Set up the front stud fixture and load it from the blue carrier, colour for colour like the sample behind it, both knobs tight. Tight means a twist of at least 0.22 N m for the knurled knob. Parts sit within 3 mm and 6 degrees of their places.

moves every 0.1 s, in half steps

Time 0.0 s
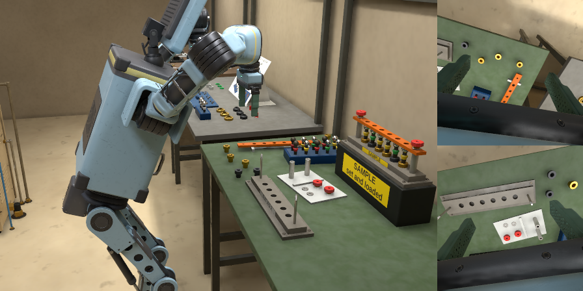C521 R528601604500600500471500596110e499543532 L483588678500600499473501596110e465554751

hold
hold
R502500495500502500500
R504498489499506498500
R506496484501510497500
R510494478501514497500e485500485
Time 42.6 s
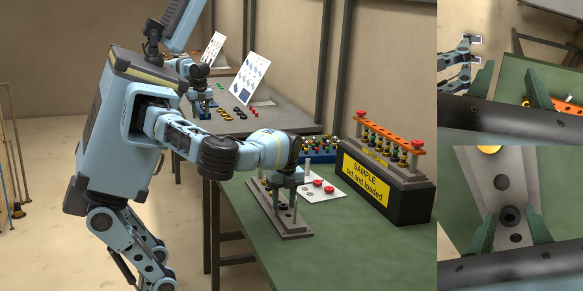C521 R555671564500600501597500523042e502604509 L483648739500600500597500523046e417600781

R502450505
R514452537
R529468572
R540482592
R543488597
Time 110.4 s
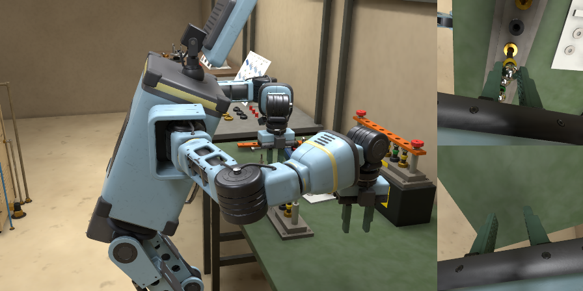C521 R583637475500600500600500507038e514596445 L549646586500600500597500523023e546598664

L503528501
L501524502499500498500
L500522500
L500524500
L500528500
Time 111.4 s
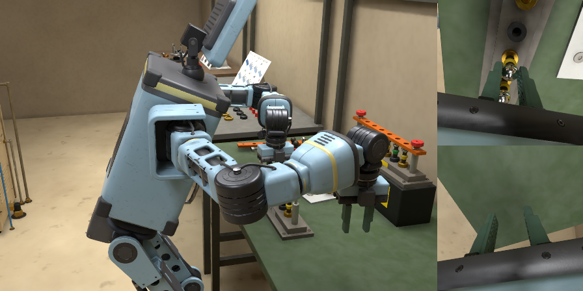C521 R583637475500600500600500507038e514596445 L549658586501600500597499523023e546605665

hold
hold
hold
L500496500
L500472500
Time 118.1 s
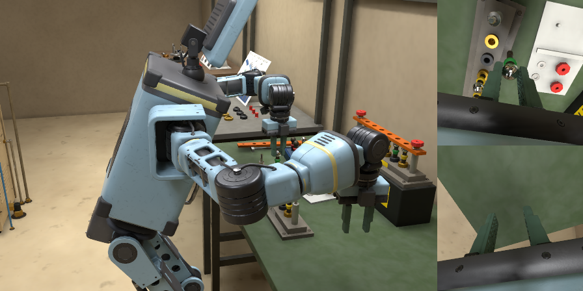C521 R583638475500600500600500507038e514597445 L555643611500600500595500531023e538596686

L453510422500516500500
L463510440500512500500
L478506466
hold
hold
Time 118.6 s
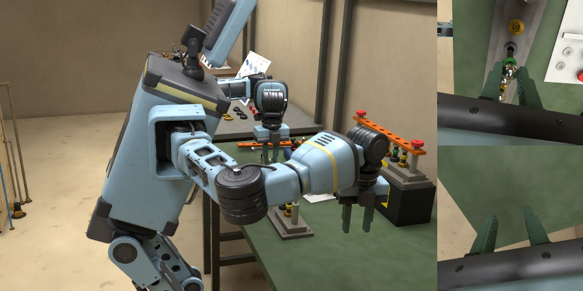C521 R583637475500600500600500507038e514597445 L547645598500600500597500523023e543597675

hold
L500514500
L501528502
L501532502
L500530500497500499500
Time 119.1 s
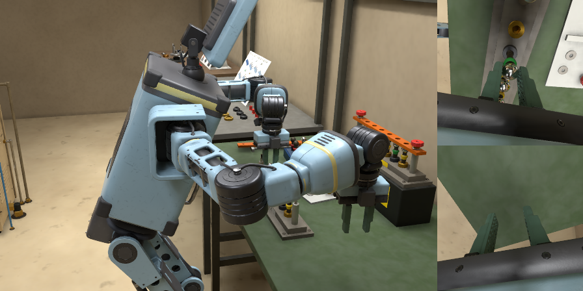C521 R583638475500600500600500507038e514597445 L547650598500600500597500523023e543600676

L500534500
L500536500
L500522500
hold
hold
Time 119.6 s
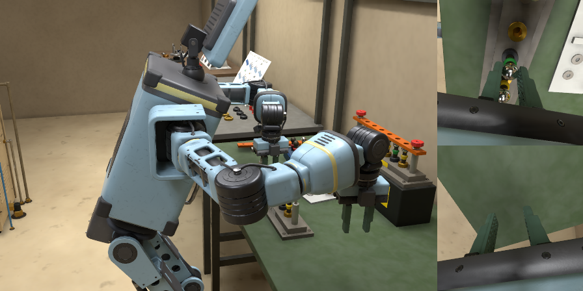C521 R583637475500600500600500507038e514597445 L547657598501600499597500523023e543604676

L500500500500500500512
hold
hold
hold
L500496500
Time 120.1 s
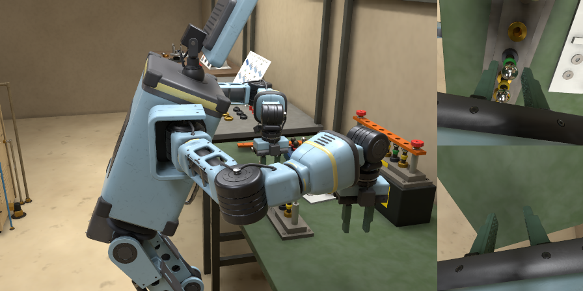C521 R583637475500600500600500507038e514597445 L547657598500600499597500523035e543604676

L500470500e501476497
L503446507
L519452539502490499500
L537474575501480502500
L546490595501478502500
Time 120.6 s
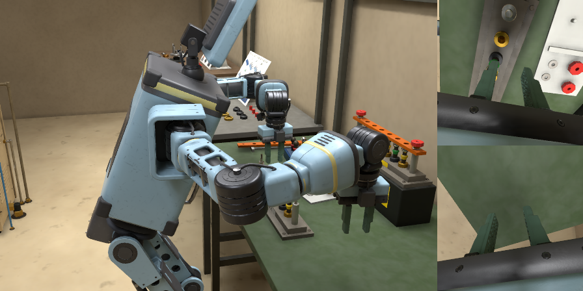C521 R583638475500600500600500507038e514596445 L552647609500600499595500532035e540599683

L548500599500476500500
L550504600500476500500
L550502598500476500500e454496564
L548502599502476499500
L548502599502476499500
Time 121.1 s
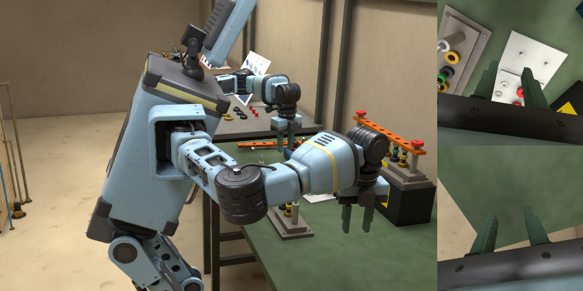C521 R583638475500600500600500507038e514597445 L566648636500600500585500552035e527599702

L550502598500476500500
L550502598500476500500
L550502600502476499500
L550504600502474499500e475494522
L549504601502474499500
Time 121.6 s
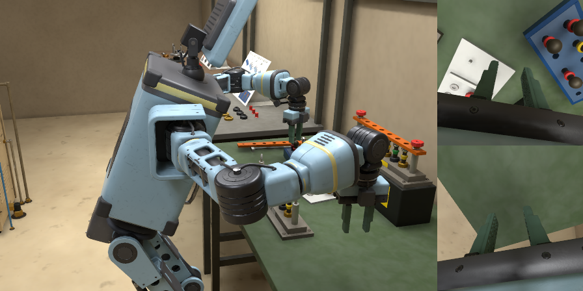C521 R583637475500600500600500507038e514597445 L580649663500600500571500571035e519599710

L550502600502476499500
L550502600500476500500
L549502597500476500500
L541502583502480499500
L533502564502484499500
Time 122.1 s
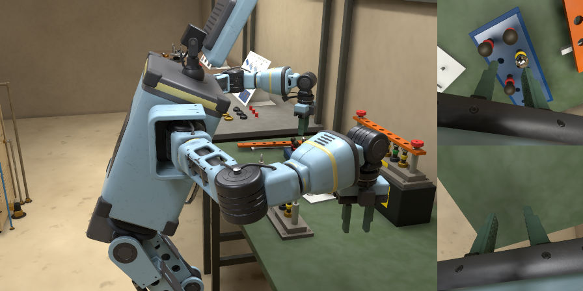C521 R583637475500600500600500507038e514597445 L592649687500600500555500584035e518599711

L519500533
L507500510
hold
hold
L500520500
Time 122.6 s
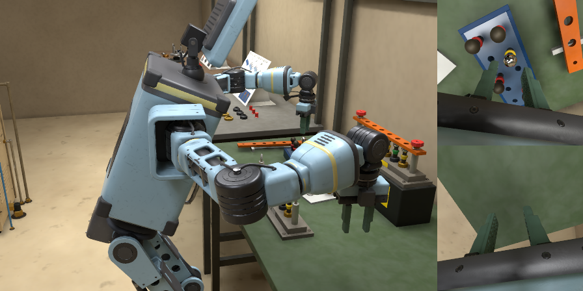C521 R583637475500600500600500507038e514597445 L594649690500600500553500585035e519599710

L500542500e498510501
L498550501
L500540500
L500524500
hold
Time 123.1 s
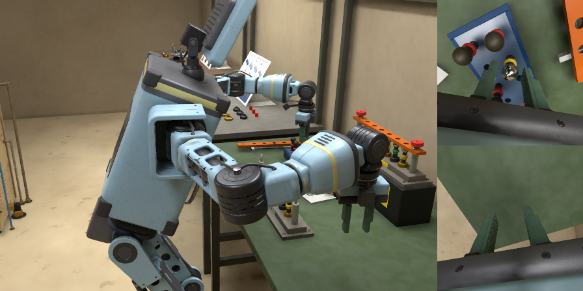C521 R583637475500600500600500507038e514596445 L594659690500600500553500585035e518603710

hold
L500500500500500500465
hold
hold
hold
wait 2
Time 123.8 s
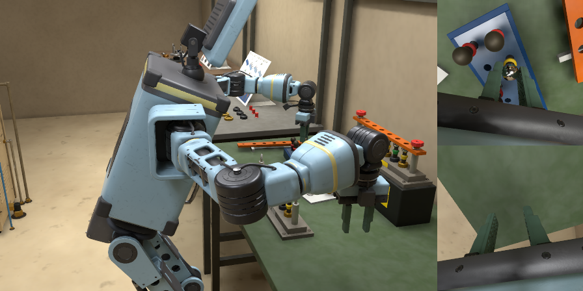C521 R583637475500600500600500507038e514596445 L594659690500600500553500585023e518603710

L500470500
L499440498
L500416489500504500500
L497410477500510500500
L493412459500518500500e508460492
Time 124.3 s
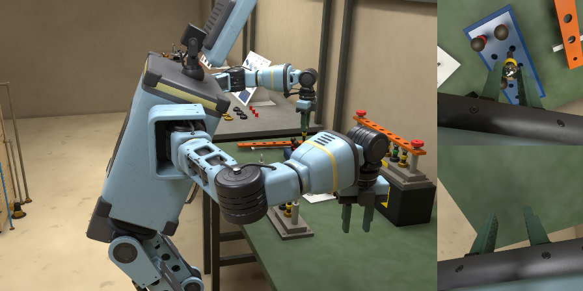C521 R583637475500600500600500507038e514596445 L593644688500600500556500583023e519597710

L487422440500522500500e510462489
L480452419500524500500e512478488
L473484403498524501500e514494487
L467506401501522502500e516502486
L465510400500522500500e519502483
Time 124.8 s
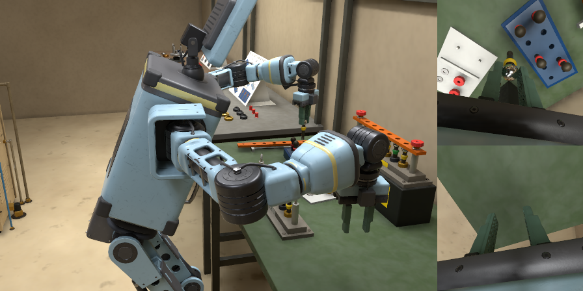C521 R583637475500600500600500507038e514596445 L587633666500600500572499569023e522592707

L457516403498522501500
L454516405498522501500
L450518406498524501500
L447518410500524500500
L441516415500522500500
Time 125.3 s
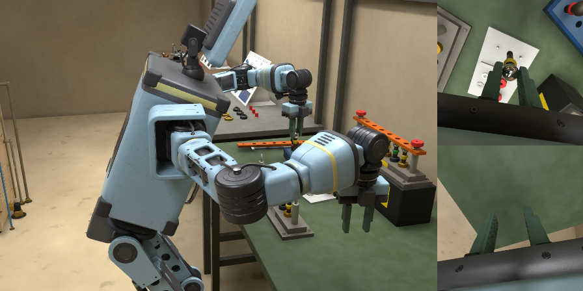C521 R583637475500600500600500507038e514596445 L575637643500600500584500554023e527595702

L437516416498522501500e523502472
L433516418498522501500e524500470
L431516421501522502500e527504466
L426516425501522502500e527506462
L426516430498522501500e526506460
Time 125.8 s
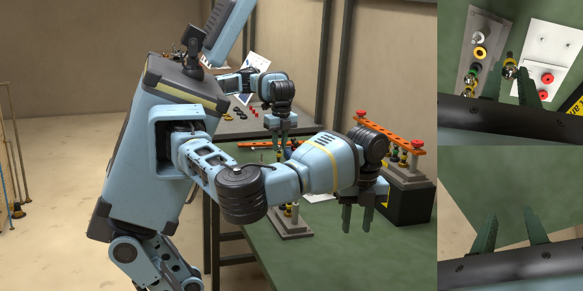C521 R583637475500600500600500507038e514596445 L555643619500600501594500533023e534596693

L435512441498518501500
L450510456498514501500
L472504477500508500500
hold
L500500500
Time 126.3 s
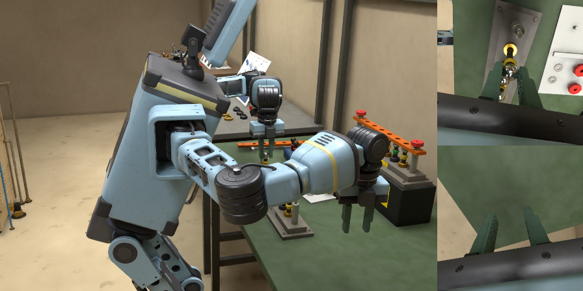C521 R583637475500600500600500507038e514597445 L544645609500600500597500523023e538597687

hold
L500502500
L502514499
L502526499
L502528499
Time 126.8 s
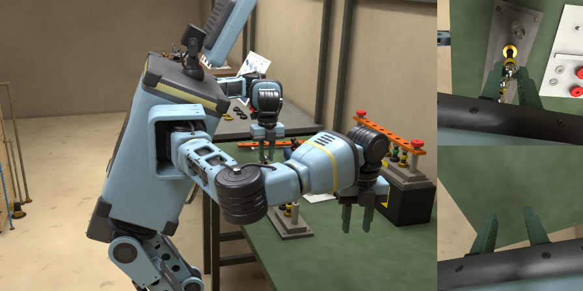C521 R583637475500600500600500507038e514597445 L544648609500600500597500523023e538598686

L500524500
L500524500
L500526500
L500528500
L500528500
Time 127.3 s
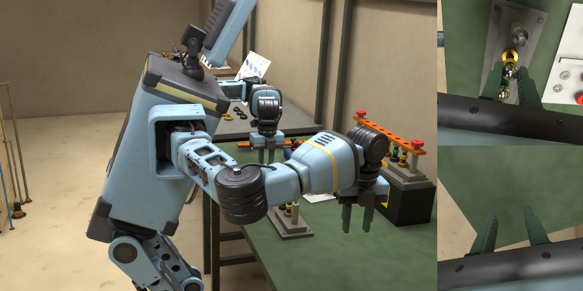C521 R583637475500600500600500507038e514597445 L545656609500600500597500523023e538603686

L500518500
hold
hold
L500500500500500500512
hold
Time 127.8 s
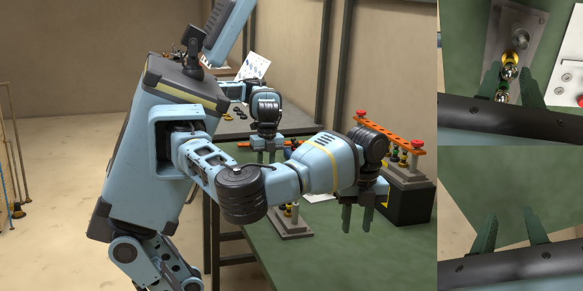C521 R583637475500600500600500507038e514597445 L544658609500600500597500523035e538604686

hold
hold
L500484500500500500519
L500458500
L504436514500494500500
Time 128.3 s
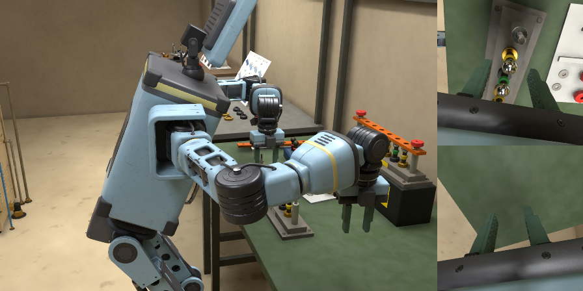C521 R583638475500600500600500507038e514597445 L545652609500600500597500524054e538602687

L509426535500482500500e482452534
L514440562500472500500
L520466585501466502500
L523492597501464502500
L524506601500464500500
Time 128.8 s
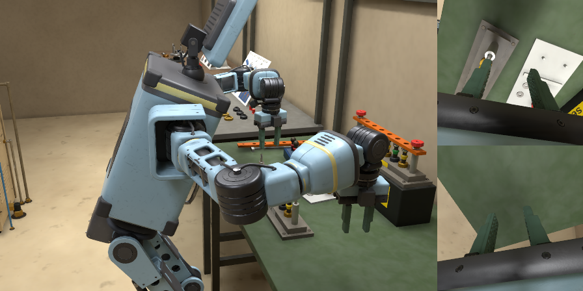C521 R583638475500600500600500507038e514597445 L550641629500600500587500550054e528595701

L523514601500464500500
L523522601500462500500
L524526599502462499500e437508550
L524530599502462499500e438506543
L524530599500464500500e440508537
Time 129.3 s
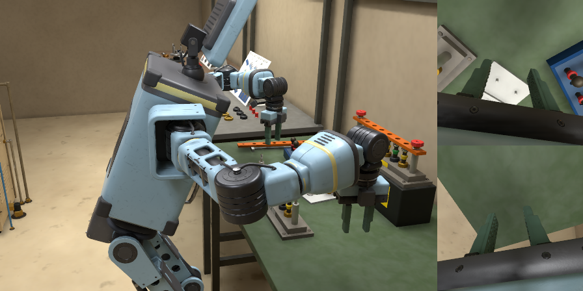C521 R583637475500600500600500507038e514596445 L556648657500600500564500577054e510598717

L522530600500464500500
L524530599502464499500
L524528601502462499500
L524528599500464500500
L523528597500464500500
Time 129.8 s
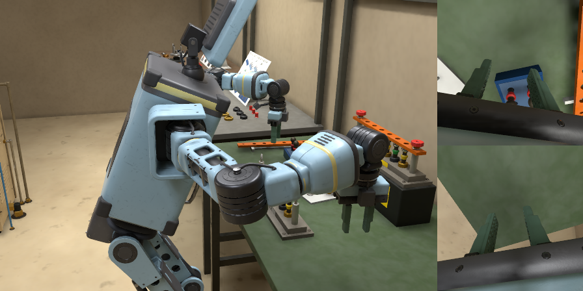C521 R583637475500600500600500507038e514596445 L563656684500600499534501594054e497601724

L524528599502462499500
L524530599502462499500e485500506
L524530599502464499500
L524528601502464499500
L520524591500466500500
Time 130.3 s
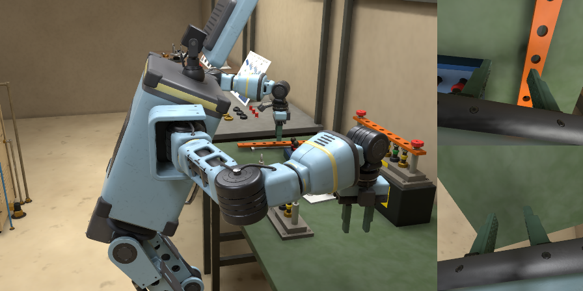C521 R583637475500600500600500507038e514597445 L570664711499600500500500600054e493603725

L519520573499472498500
L513514549502482499500
hold
hold
hold
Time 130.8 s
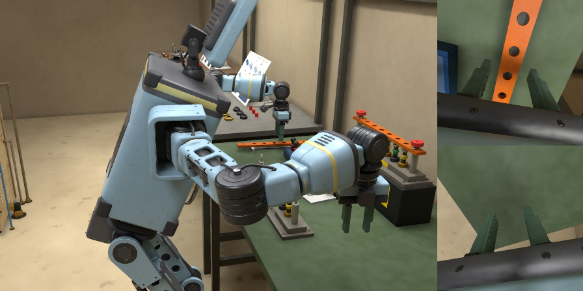C521 R583637475500600500600500507038e514597445 L572666719500600500489500599054e495604725

L500500500
L503512501
L503530501499502498500
L503542501
L501544502
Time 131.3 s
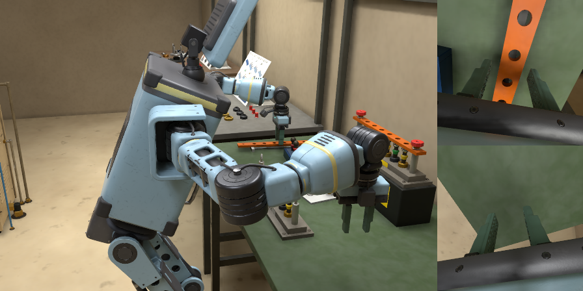C521 R583638475500600500600500507038e514597445 L572673719500600500490500600054e495606724

L500532500
hold
L500502500
L500500500500500500460
L500500500501500502460
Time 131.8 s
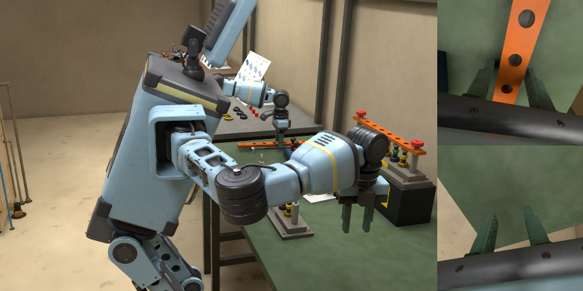C521 R583637475500600500600500507038e514597445 L572676719500600500490500599046e495607724

L500500500501500502460
L500500500500500500466
L500500500
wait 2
L500472496500502500500
L500444489500504500500e497476503
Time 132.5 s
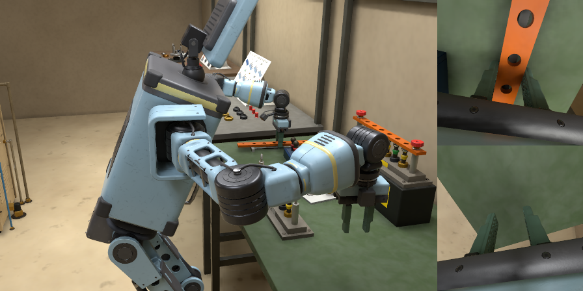C521 R583638475500600500600500507038e514597445 L572674719499600500491500600034e495607724

L500422470499510498500
L495418450500514500500
L493420433500520500500
L492430423500522500500
L493448409500526500500
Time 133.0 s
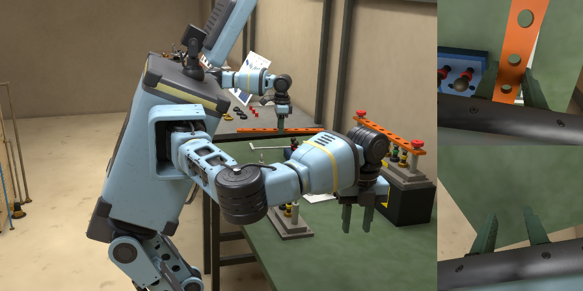C521 R583637475500600500600500507038e514597445 L570654705500600500505500600034e495601725

L491464399500530500500e522490490
L489480396498532501500e527490488
L491486395498532501500e535492485
L490492393498532501500e543498479
L491488395500532500500e548498475
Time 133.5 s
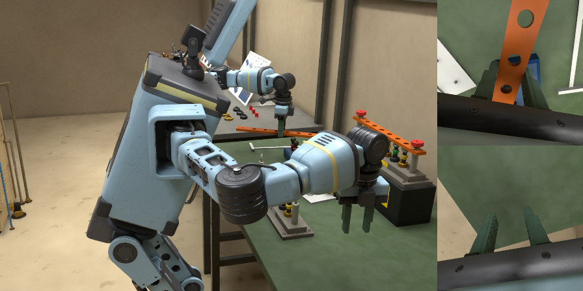C521 R583638475500600500600500507038e514596445 L568648677500600500534500594034e503599721

L490488393500532500500e551496471
L488490394500532500500e556498464
L489488396498532501500e556496463
L489490396498532501500e559496455
L492490397500530500500e561496449
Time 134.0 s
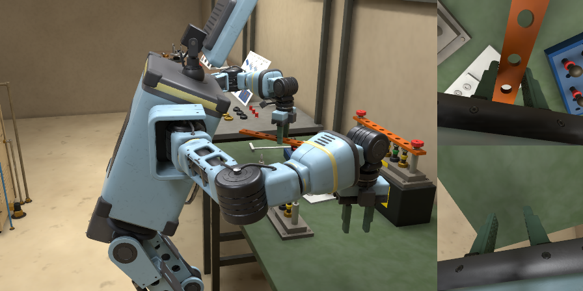C521 R583638475500600500600500507038e514596445 L564646649500600500561500580034e518598711

L492488397500530500500e560494443
L488490394500532500500e561496436
L490488393497532499500e557492431
L489492396498532501500e555494426
L491488395500532500500e552492420
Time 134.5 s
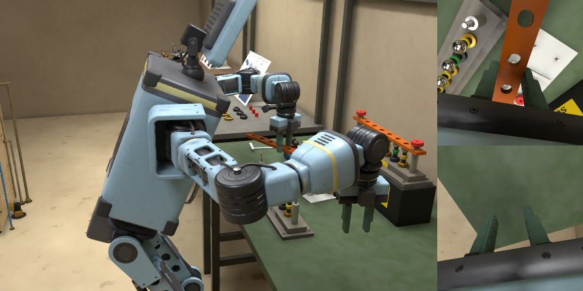C521 R583637475500600500600500507038e514596445 L562644623500600500579500561034e534596693

L490492393500532500500e549494413
L491496395499532498500e542496412
L491498395499532498500e537496410
L491498399500530500500e530498408
L492498412498526501500e522498421
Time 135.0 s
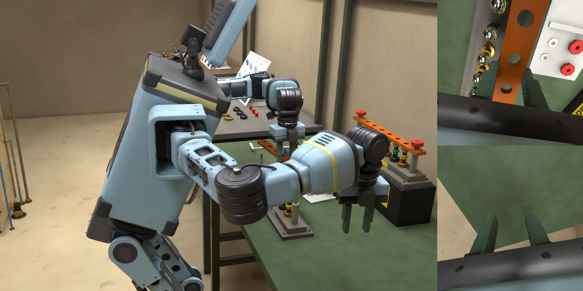C521 R583638475500600500600500507038e514596445 L559643594500600501594500534034e545595668

L493500433498520501500e513498440
L496500467
L500496489499502498500
hold
hold
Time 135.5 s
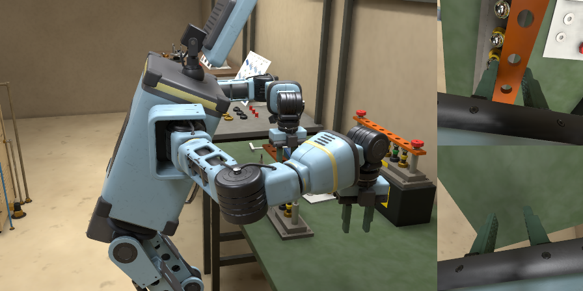C521 R583637475500600500600500507038e514596445 L557643582500600500597500523034e547595659

L487504499500502500500
L473508494
L469510494500502500500
L471510493
L481510495
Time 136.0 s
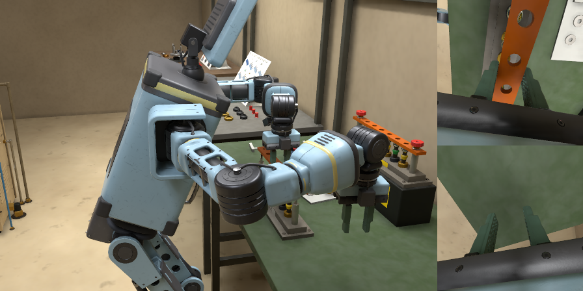C521 R583637475500600500600500507038e514596445 L551645581500600500598500522034e547597659

L490510498
L497510499
L500512500500502500500
L500516500
L500518500
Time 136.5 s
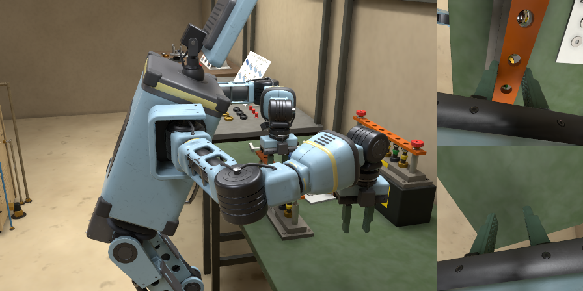C521 R583637475500600500600500507038e514596445 L550649581500600500598500521034e547599659

L502516504
L504510505
L500506500
L496504495
L495504498
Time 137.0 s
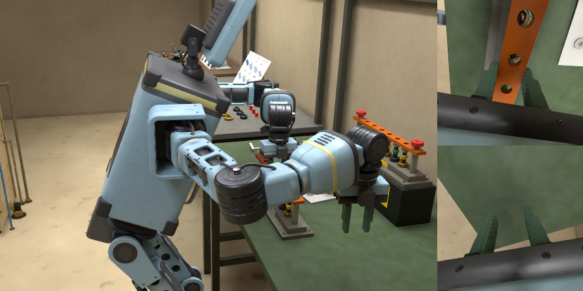C521 R583637475500600500600500507038e514596445 L550652581500600500598500521034e547601659

L496500502
L501500502
L506500499
L504506498
L500512500
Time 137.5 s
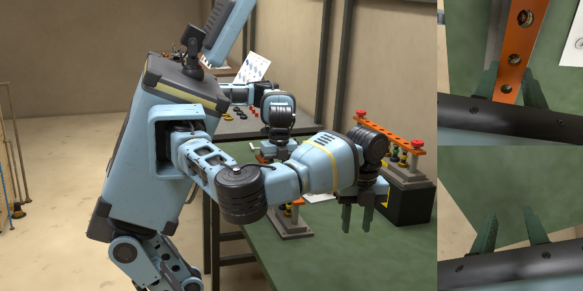C521 R583637475500600500600500507038e514596445 L551653581500600500598500521034e547601659

L498510501
hold
hold
L500500500500500500512
hold
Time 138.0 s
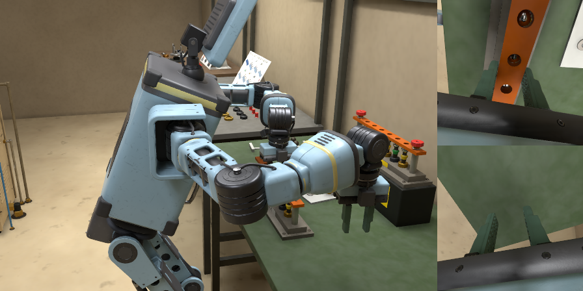C521 R583637475500600500600500507038e514596445 L550655581500600500598500521042e547602659

hold
hold
L500496500500500500492
L500472500
L504450505500502500500
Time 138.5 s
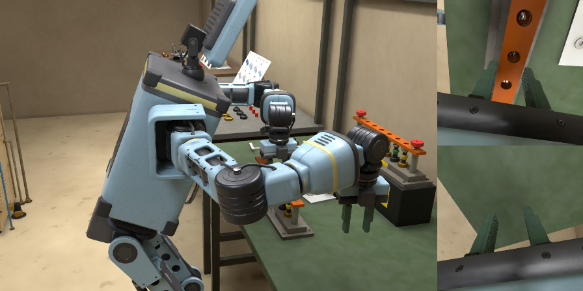C521 R583638475500600500600500507038e514596445 L550651581500600500598500521038e547601659

L527454527500510500500e497470523
L554474553500520500500e491480545
L569496568501526502500e488496553
L575512572500530500500
L570534570500532500500
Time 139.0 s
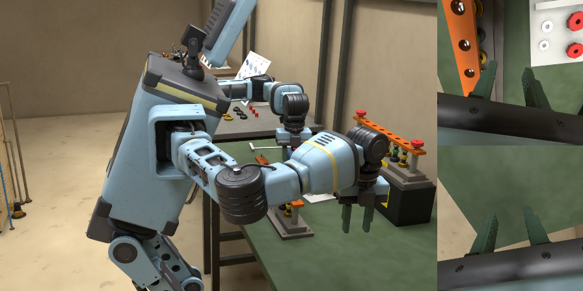C521 R583638475500600500600500507038e514597445 L564647594500600500600500503038e545598670

L565552563500532500500
L555568557500530500500
L550572550502528499500
L540566541502524499500
L527554527500520500500
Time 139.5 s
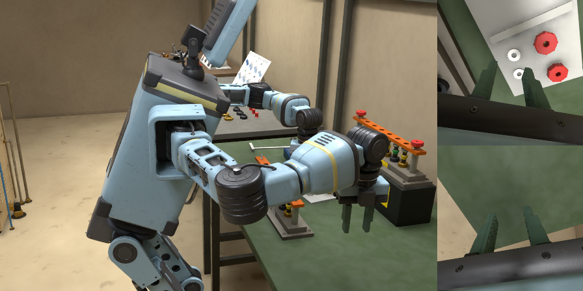C521 R583637475500600500600500507038e514597445 L580665610499600500597501474038e542607677

L515530513
hold
L500500500501500497500
hold
L500500500500500500500
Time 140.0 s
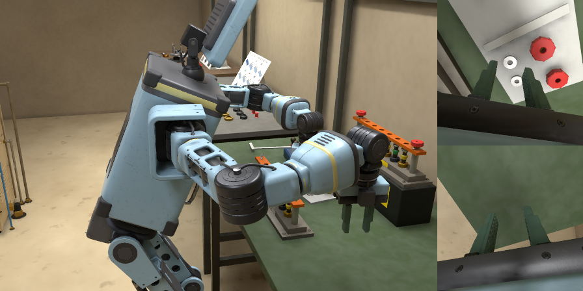C521 R583637475500600500600500507038e514597445 L581668611500600500596500471038e542609678

hold
L500502500
L499518498e501502497
L498534496
L500540496
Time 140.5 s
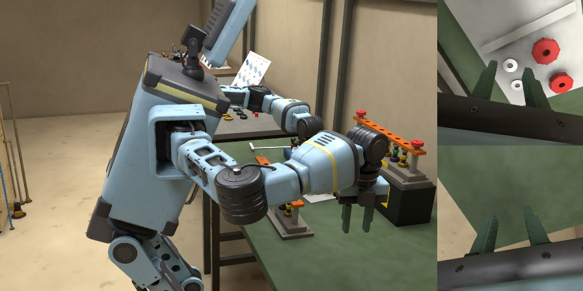C521 R583638475500600500600500507038e514597445 L581673610500600500596500471038e542610677

L500536500
L500520500
hold
hold
L500502500500500500462
hold
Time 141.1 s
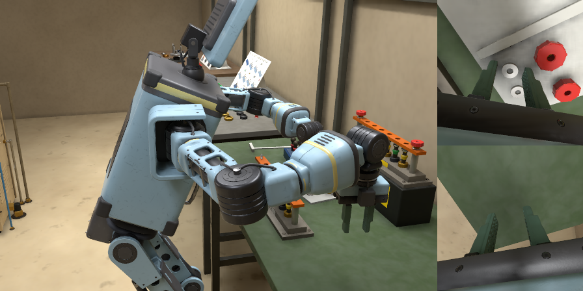C521 R583637475500600500600500507038e514597445 L581676610500600500596500471038e541612676

L500500500
hold
hold
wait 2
L498472501
L490444502500496500500
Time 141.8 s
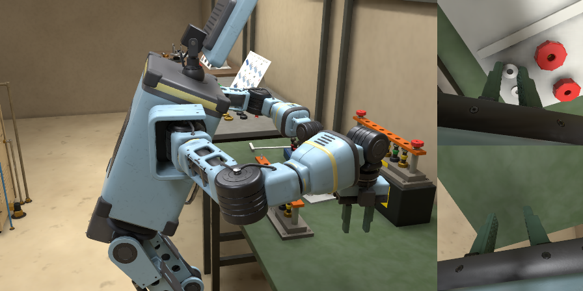C521 R583638475500600500600500507038e514597445 L581674610500600500596500471023e541612677

L470426507500486500500
L448424512500476500500e489460535
L437422515500472500500e485458540
L432424514501470502500e485460535
L429426513499470503500
